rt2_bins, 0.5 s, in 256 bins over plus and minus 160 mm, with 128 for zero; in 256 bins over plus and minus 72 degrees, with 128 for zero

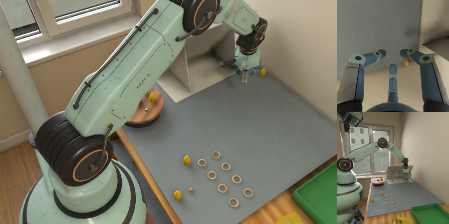R 658 152 133, 25 9 -97, 67 70 24, 34, tips 0 -25 147, 22 13 147, -22 13 146. Base. Camera -3 -371 844, 33 56 -76, 85 -52 -1

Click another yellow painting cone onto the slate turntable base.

0 128 128 128 128 128 128 193 128 128 128 128 128 128 128 128 128 156 176 128
